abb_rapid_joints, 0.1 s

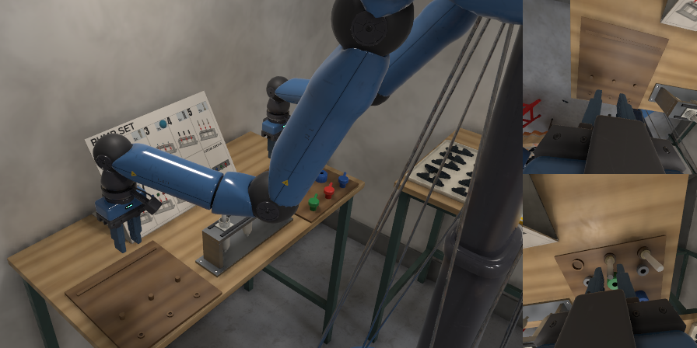R joints 1 28 50 0 -78 -1, 584 -225 879, 0 0 -100, 0 -100 0, 26. L joints 26 15 89 0 -103 -26, 481 412 983, 0 0 -100, 0 -100 0, 30. Torso joints 845. Base. Camera -261 859 1710, 53 -64 -55, -76 -65 2
T_ROB_R: MoveAbsJ [1.1,27.6,50.4,0.0,-78.0,-1.1], vmax, fine, tool0;
T_ROB_R: g_MoveTo 25.8;
T_ROB_L: MoveAbsJ [26.2,14.9,88.6,0.1,-103.5,-26.4], vmax, fine, tool0;
T_ROB_L: g_MoveTo 29.6;
Set_torso [845.0];
Set_base [0.0,0.0,0.0];

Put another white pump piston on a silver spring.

T_ROB_R: MoveAbsJ [1.1,28.0,48.6,0.0,-76.5,-1.0], vmax, fine, tool0;
Set_base [0.0,-0.1,0.0];
